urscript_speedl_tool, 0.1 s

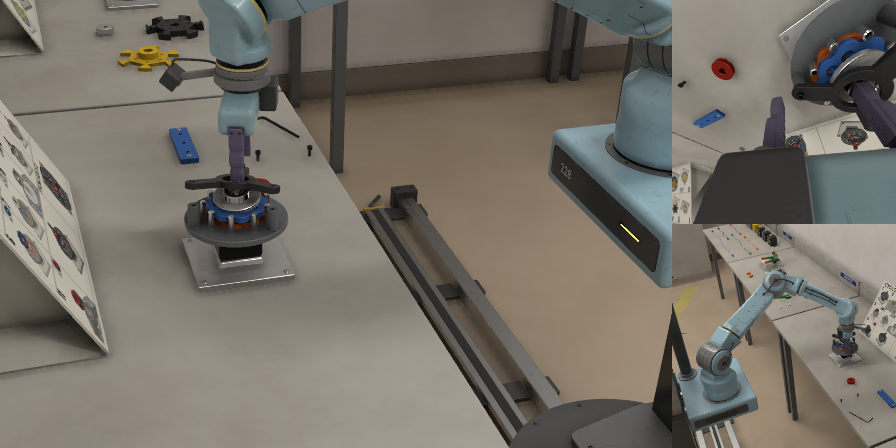R -102 619 1278, 0 100 2, -3 2 -100, 67. Base. Camera 743, 1 49 87, 100 -2 0

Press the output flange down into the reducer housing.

speedl(in_tool([0.008, -0.063, 0.007, 0.08, 0.02, 1.18]), a=5)
rq_move(0)
set_base([0.000, 0.001, 0.01])
